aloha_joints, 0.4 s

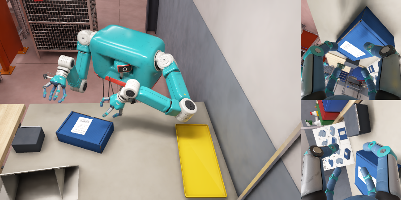R joints 30 1 -6 136 -1 -105 -129, 487 -188 189, 83 14 -53, -49 63 -60, 65, tips 0 -39 123, 40 0 123, 0 39 123, -39 0 123. L joints 60 54 -37 122 -92 78 168, 416 115 186, 17 -55 -82, -2 83 -56, 70, tips 0 42 123, 41 0 123, 0 -41 123, -42 0 123. Torso joints 442. Base. Camera 1076 605 1061, -67 -26 -70, -43 90 7
[1.040, 0.944, -0.645, 2.127, -1.609, 1.362, 2.938, 0.55, 0.000, 0.042, 0.123, 0.041, 0.000, 0.123, 0.000, -0.041, 0.123, -0.042, 0.000, 0.123, 0.523, 0.009, -0.097, 2.374, -0.013, -1.838, -2.253, 0.52, 0.000, -0.039, 0.123, 0.040, 0.000, 0.123, 0.000, 0.039, 0.123, -0.039, 0.000, 0.123, 0.442, 0.000, 0.000, 0.000]

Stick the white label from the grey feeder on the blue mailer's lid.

[1.015, 1.005, -0.597, 2.150, -1.550, 1.370, 2.907, 0.56, 0.000, 0.043, 0.123, 0.041, 0.000, 0.123, 0.000, -0.041, 0.123, -0.042, 0.000, 0.123, 0.547, 0.008, -0.061, 2.353, 0.000, -1.839, -2.275, 0.52, 0.000, -0.040, 0.123, 0.040, 0.000, 0.123, 0.000, 0.039, 0.123, -0.040, 0.000, 0.123, 0.441, 0.000, 0.000, 0.000]
